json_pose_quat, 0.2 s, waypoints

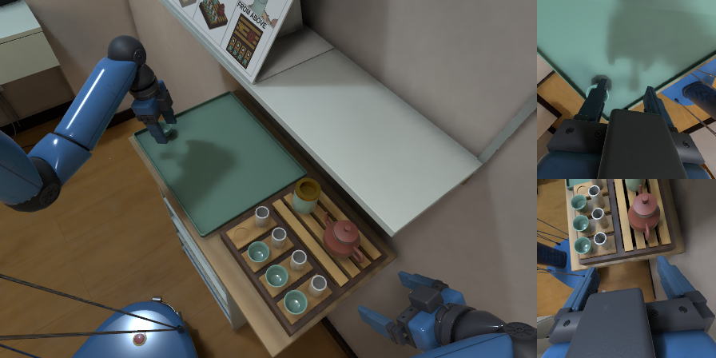R 619 -188 164, -10 64 -76, 99 16 0, 94. L 400 423 89, 14 -11 -98, -60 -80 1, 60. Base. Camera 326 -234 778, 29 48 -83, 89 -45 5
{"right": {"position": [0.619, -0.188, 0.164], "rotation": [0.261, -0.609, -0.714, -0.225], "gripper": 0.094}, "left": {"position": [0.400, 0.423, 0.089], "rotation": [0.032, 0.945, -0.314, 0.085], "gripper": 0.060}, "base": [0.000, 0.000, 0.000]}

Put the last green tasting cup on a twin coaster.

{"left": {"position": [0.397, 0.463, 0.077], "rotation": [0.029, 0.945, -0.314, 0.083], "gripper": 0.057}, "base": [0.000, 0.000, 0.001]}
